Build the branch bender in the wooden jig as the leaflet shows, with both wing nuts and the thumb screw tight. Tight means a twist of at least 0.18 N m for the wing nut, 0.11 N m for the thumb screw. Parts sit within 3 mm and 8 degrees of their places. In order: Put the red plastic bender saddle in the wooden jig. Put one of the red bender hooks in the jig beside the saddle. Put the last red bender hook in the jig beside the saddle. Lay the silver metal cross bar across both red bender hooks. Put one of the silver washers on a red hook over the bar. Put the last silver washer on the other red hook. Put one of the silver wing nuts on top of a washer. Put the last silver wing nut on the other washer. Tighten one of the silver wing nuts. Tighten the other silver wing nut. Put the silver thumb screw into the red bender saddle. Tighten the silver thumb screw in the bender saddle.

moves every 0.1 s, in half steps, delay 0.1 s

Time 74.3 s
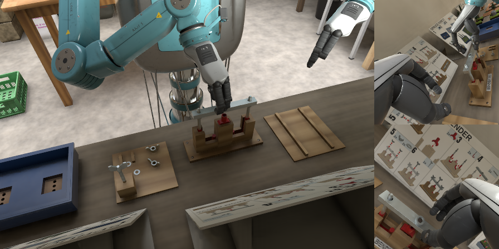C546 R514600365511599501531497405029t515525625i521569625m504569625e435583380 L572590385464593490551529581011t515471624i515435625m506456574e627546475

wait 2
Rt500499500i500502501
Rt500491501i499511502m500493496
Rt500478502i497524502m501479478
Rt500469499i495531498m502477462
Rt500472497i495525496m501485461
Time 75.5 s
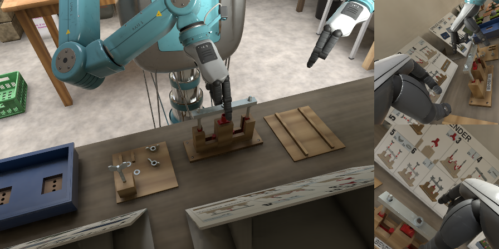C546 R514600365511599501531497405071t515488623i516605624m506543575e435583380 L572590385464593490551529581011t515471624i515435625m506456574e627546475

R498500499499498502500t500505501i499493501
R493504496499494502500t500510501i499488501
R484508494499486502500t500513501i499487501
R474512490499478502500t500512499i500492499e449492498
R468516488497472500500t500511493i500492490
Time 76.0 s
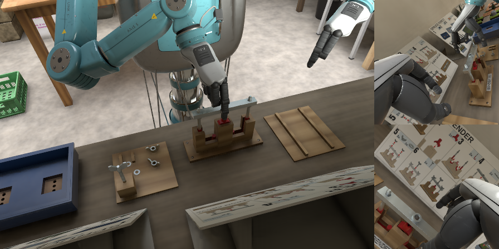C546 R511601363509600500540497408051t515501624i515590626m506544574e429582380 L572590385464593490551529581011t515471624i515435625m506456574e627546475

R464518484496468502500t500512485i500490484
R458520481497468503500t501511484i501490483
R453520480497468503500t501509488i502491490
R449522479499470502500t501511495i502490497
R448524478499470502500t501510498i501493500
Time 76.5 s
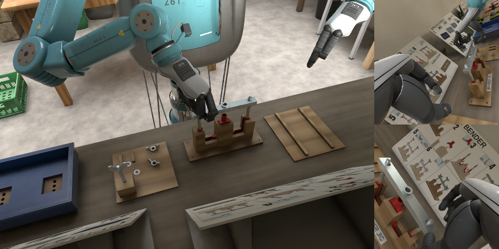C546 R498607358507600500566495425022t516520607i517572608m506544574e410579383 L572590385464593490551529581011t515471624i515435625m506456574e627546475

R446524477497468503500t500504499i500495500
R445526478497468503500i500497500
R443528477499470502500t500499500
R443530477500470503500
R443530477500470503500
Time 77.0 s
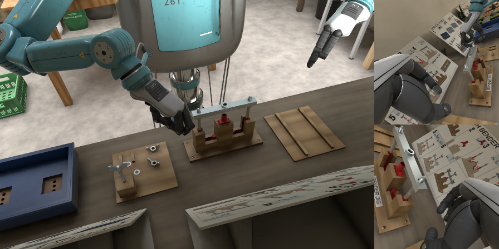C546 R484614352504600500585496447018t517523606i517568608m506544574e394573388 L572590385464593490551529581011t515471624i515435625m506456574e627546475

R446532477497468503500t501503499i501496498m500500499
R448536478497468503500t500502500i500499500m500500499
R449536479500468503500t500503499i500498499
R451538481500468503500t500501501i500502501m500500501
R455540482499468504500t500501500i500501500m500500501
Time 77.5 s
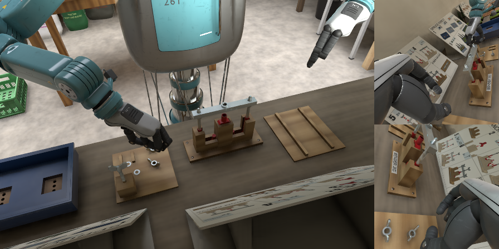C546 R471623347503600500596498471014t517526606i517566607m506543574e387569391 L572590385464593490551529581011t515471624i515435625m506456574e627546475

R461542484499468504500
R465542485499470502500
R474536488499474502500
R481526491499480502500
R490516496500488503500
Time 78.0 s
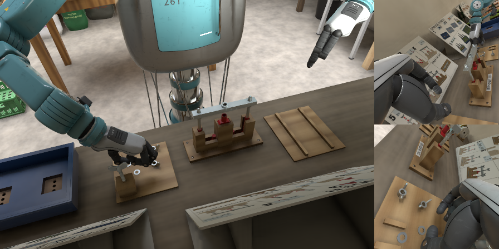C546 R463632343501600500600499496014t517526606i517567607m506543574e389572391 L572590385464593490551528581011t515471624i515435625m506456574e627546475

hold
hold
hold
R500510500
R498518499
R500526500
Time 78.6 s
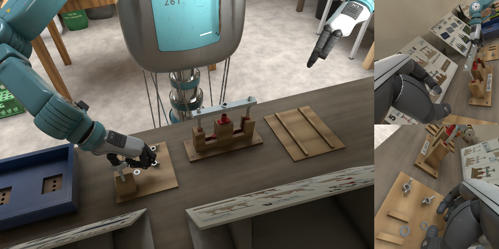C546 R462635343500600500600500497014t517526606i517567607m506543574e390573391 L572590385464593490551529581011t515471624i515435625m506456574e627546475

R500528500
R500526500
R501518498
R500512500
R500508500
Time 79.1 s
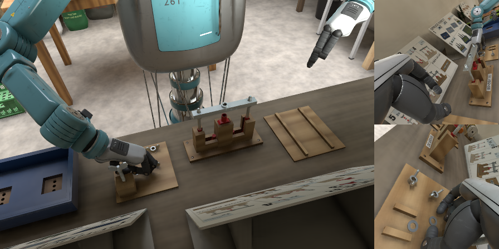C546 R462641343500600500600500497014t517526606i517567607m506543574e392575391 L572590385464593490551528581011t515471624i515435625m506456574e627546475

hold
hold
Rt501502500i500498501
Rt501505500i500496501
hold
Ri500496500
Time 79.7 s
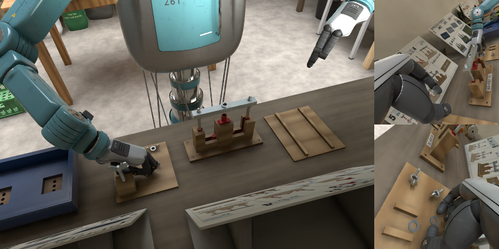C546 R463641343500600500600500497010t518529606i518565607m506543574e392575391 L572590385464593490551529581011t515471624i515435625m506456574e627546475

Rt500502500i501495500
hold
Rt500502500i501496500
Rt500503500i500496500
Ri500496501
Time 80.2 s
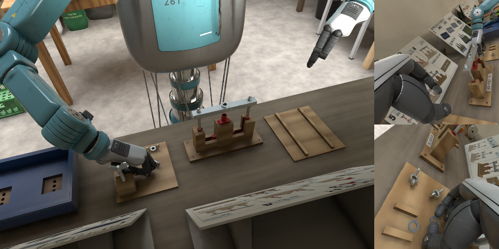C546 R463641343500600500600500497004t518533606i519559607m506543574e392575391 L572590385464593490551529581011t515471624i515435625m506456574e627546475

Rt500499500i499500500
Rt500501499i500499499m500500499
Rt500502498i500498498m500500497
Rt500503499i500497499
Rm500500497
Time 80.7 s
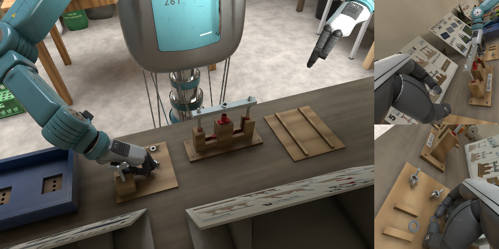C546 R463641343500600500600500497003t518533606i518559607m506544573e392575391 L572590385464593490551529581011t515471624i515435625m506456574e627546475

Rm500500497
Rm500500497
Rm500500497
hold
R498498499m500500497
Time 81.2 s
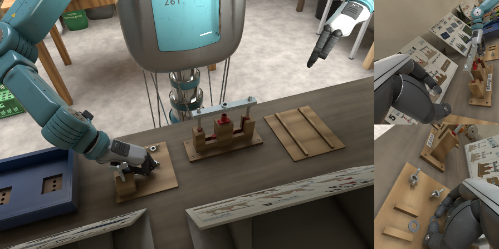C546 R463641343500600500600500497003t518533606i518559607m506544568e392575391 L572590385464593490551529581011t515471624i515435625m506456574e627546475

R500490500
R503476500
R509462502t501504498i501496498m500501498e491478495
R522442509
R538422515
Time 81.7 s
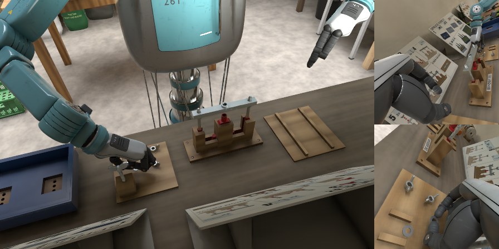C546 R465633344500600500600500497003t518533607i518558608m506544564e390571390 L572589385464593490551529581011t515471624i515435625m506456574e627546475

R554412521
R567410524
R581414529
R590420534
R596428536
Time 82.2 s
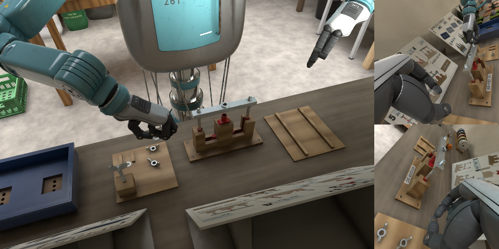C546 R483610351500600500600500497003t518533607i519558608m506545564e397567383 L572590385464593490551528581011t515471624i515435625m506456574e627546475

R600438537
R606450540e578488457
R610460541
R615470542
R615482542
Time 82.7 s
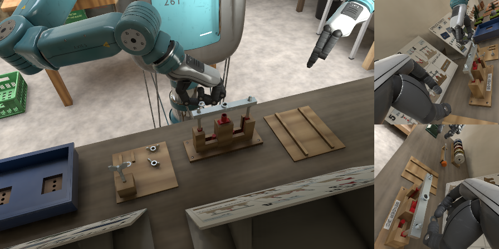C546 R511598361499600500600501497003t518533607i519558608m506545564e419565372 L572590385464593490551528581011t515471624i515435625m506456574e627546475

R609502540
R599516536500500497500
R574526528
R548524518
R522516509
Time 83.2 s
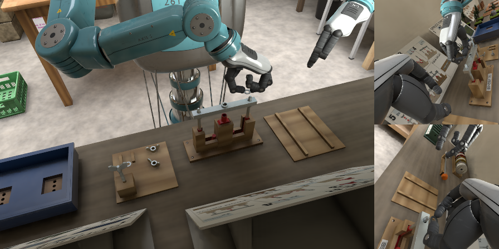C546 R535602370500600500600500497003t518533607i519558608m506545564e440567371 L572590385464593490551528581011t515471624i515435625m506456574e627546475

hold
hold
hold
R498502499
R498504499
R498506499
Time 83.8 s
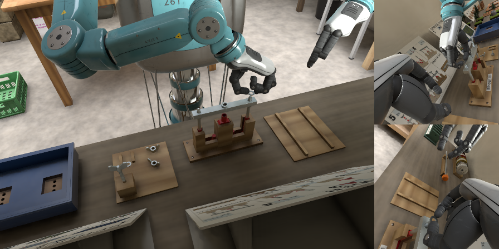C546 R535602370500600500600500497003t518533607i519558608m506545564e440568372 L572590385464593490551529581011t515471624i515435625m506456574e627546475

R498508499
R498510499
R498512499
R498510499
R500510500
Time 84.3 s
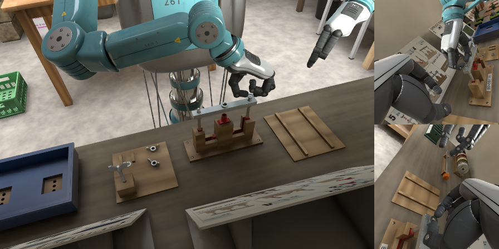C546 R534605369500600500600500497003t518533607i519558608m506545564e439569372 L572590385464593490551528581011t515471624i515435625m506456574e627546475

R500510500
R500510500
R500508500
R500508500
R500506500
